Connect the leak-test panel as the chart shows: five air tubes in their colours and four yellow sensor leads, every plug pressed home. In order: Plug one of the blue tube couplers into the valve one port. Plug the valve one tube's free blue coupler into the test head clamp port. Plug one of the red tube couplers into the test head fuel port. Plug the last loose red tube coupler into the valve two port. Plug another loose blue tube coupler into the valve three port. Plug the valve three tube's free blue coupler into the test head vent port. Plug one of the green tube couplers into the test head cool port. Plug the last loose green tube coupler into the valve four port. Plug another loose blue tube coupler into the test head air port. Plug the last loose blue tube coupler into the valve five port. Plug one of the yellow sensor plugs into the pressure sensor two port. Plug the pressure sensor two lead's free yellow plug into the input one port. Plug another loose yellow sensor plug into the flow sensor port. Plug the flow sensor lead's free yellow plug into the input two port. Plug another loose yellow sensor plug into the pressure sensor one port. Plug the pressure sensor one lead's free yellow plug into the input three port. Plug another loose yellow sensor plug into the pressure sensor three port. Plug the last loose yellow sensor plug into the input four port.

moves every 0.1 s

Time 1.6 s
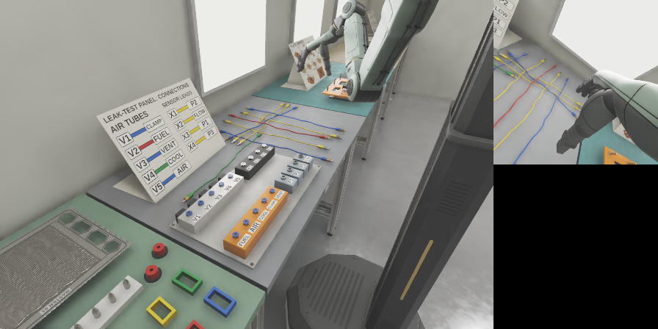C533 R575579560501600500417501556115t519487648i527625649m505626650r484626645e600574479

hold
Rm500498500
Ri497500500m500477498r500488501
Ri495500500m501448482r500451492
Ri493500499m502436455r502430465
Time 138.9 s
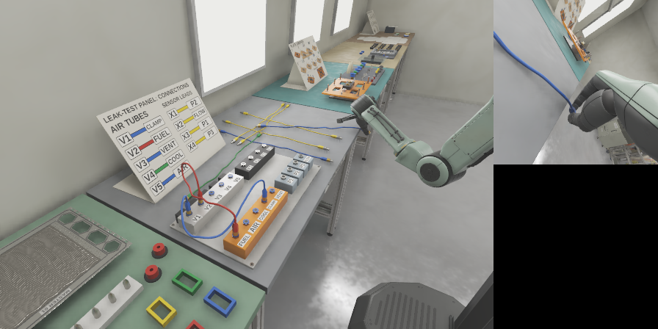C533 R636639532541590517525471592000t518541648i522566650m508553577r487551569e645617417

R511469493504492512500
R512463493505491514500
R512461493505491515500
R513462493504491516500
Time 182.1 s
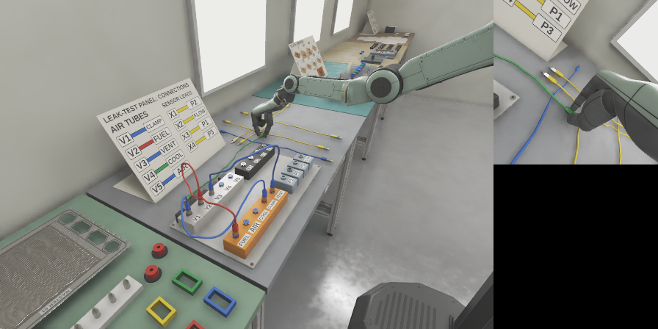C533 R515635520498600501412497548001t520539649i522566650m508552588r487549578e603561447

Rt500509498i501492498
Rm500500496r500500497
Rm500500496r500500497
hold
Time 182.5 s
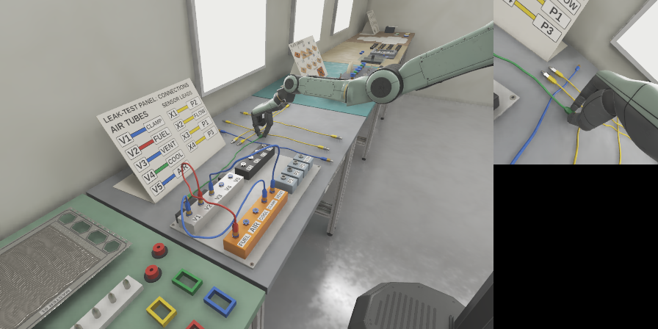C533 R515635520498600502412497548000t519540649i522566651m508552583r487549574e603561447

Rt501508498m500500497r500501497
hold
hold
Rm500501498r500501499
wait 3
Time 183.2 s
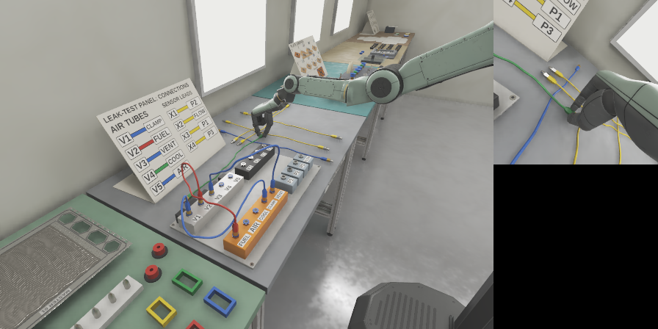C533 R515635520498600502412497548000t519540649i522566651m508553579r487550571e603561447

R503501498500505500500
R506501496500512500500
R507501493500516500500
R508501492500517500500
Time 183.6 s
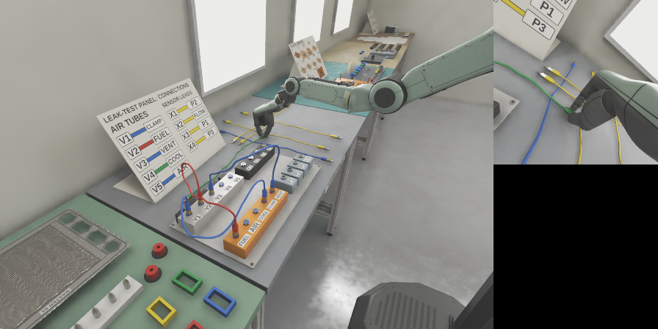C533 R517635518498600502421497561000t519541649i522566651m508553579r487550571e605569442

R509501493500518500500
R509501494500519499500
R509502494500519499500
R508502493500519500500
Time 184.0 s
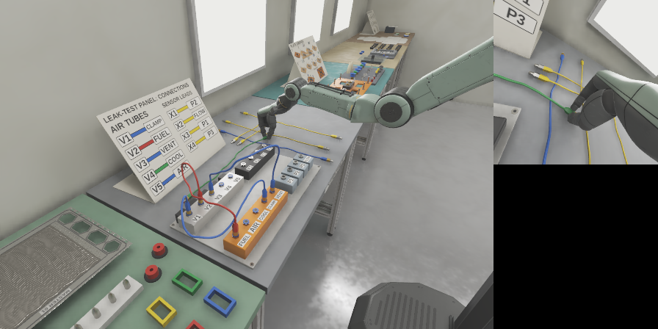C533 R521635515498600502441497580000t519541649i522566651m508553579r487550571e607575434

R509501492500519499500
R509501492500519499500
R509502493500519499500
R509502493500519499500
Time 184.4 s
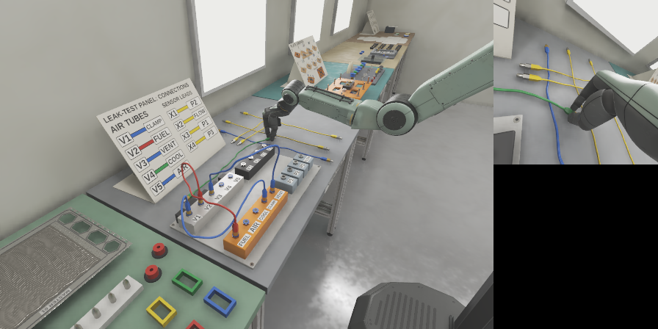C533 R524635512499600502466497594000t519541649i522566651m508553579r487550571e607578429

R510502493500519499500
R512501491500518499500
R518501488500518499500
R524501485500519499500
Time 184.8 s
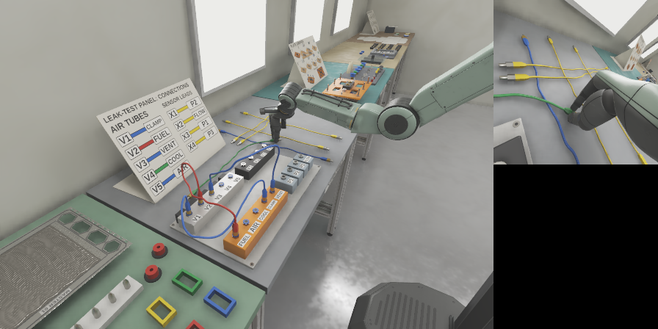C533 R530635508499600503494497600000t519541649i522566651m508553579r487550571e607580425

R531501481500518499500
R537501479500516499500
R540501478500514499500
R540501477499513499500t503507499
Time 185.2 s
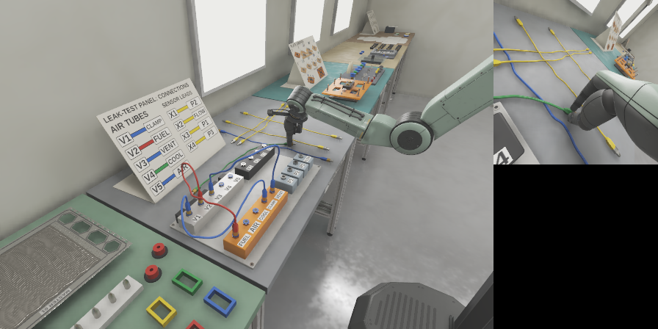C533 R543635500500600503516497599000t519542649i522566651m508553579r487550571e615588417

R541502477499513499500
R541502478499513499500
R541502478499513499500
R541502478499513499500
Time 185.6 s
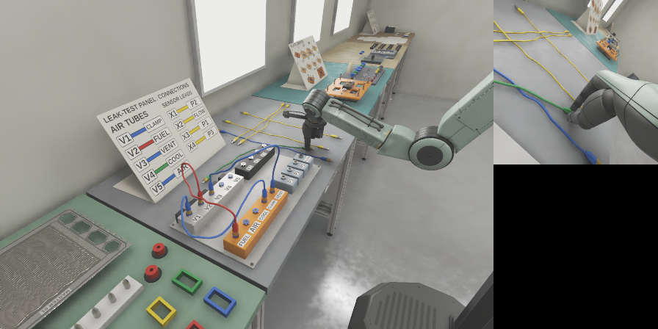C533 R563635488500600503537497593000t520542649i522565651m508553579r487550571e626595409

R539502478499512499500
R534502481499511498500
R525502486499508498500
R519502489499505499500t500506498
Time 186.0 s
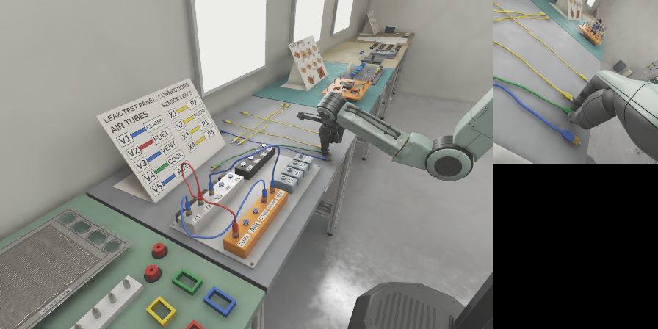C533 R577635480501600503551497586000t521542649i522565651m508553579r487550571e634599403

R526502485
R538503479
R544506475
R543510475
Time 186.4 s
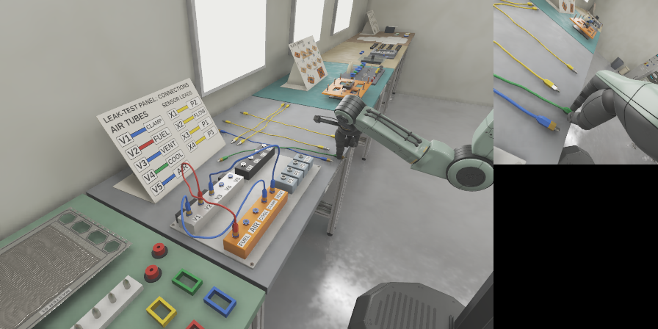C533 R591635471501600503552497585000t521542649i522565651m508553579r487550571e647602395

R531515482
R515514492
R505510497t500503499i501496499
R501506499i501497499
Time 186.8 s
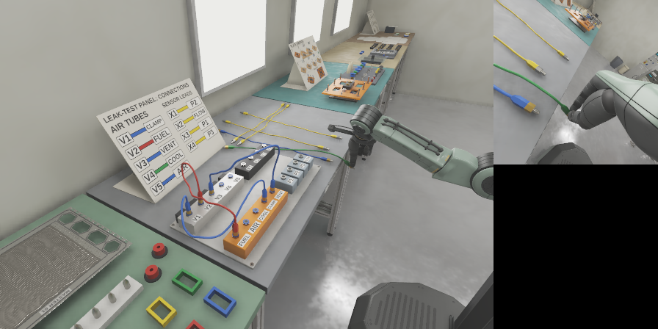C533 R600641466501600502552497585000t520545648i523561650m508553579r487550571e656603389

Rt500499500i500502500m500500502r500499502
R500501500t499491501i498513501m500500507r500498506
Rt499486501i497518501m500499509r500499507
Ri497517500m500500507r500499507
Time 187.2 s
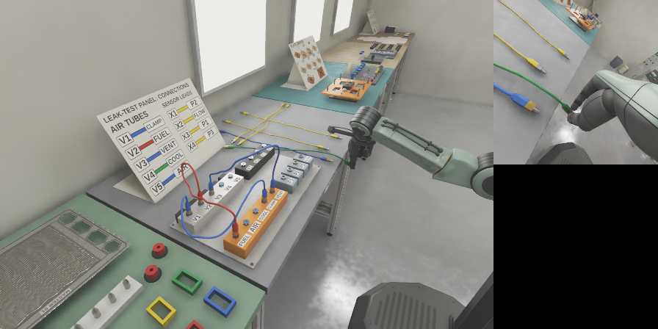C533 R600641466502600502552497585000t520541648i522568650m508553583r487549575e656603389

hold
Rm500500502
Ri500501500
R500499500
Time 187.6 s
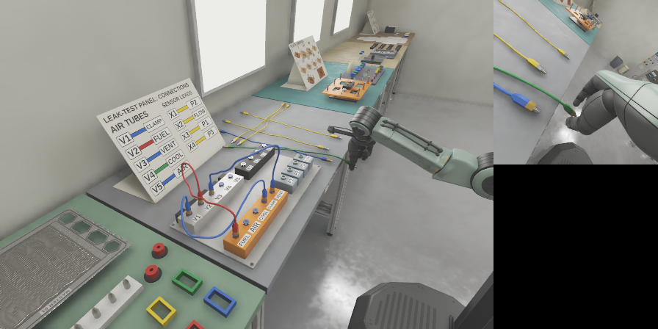C533 R600641466502600502552497585016t519531649i520581650m508552589r487548580e656603389

R500494500
R500488501498498501500
R502489503493494501500
R504492505488491502500
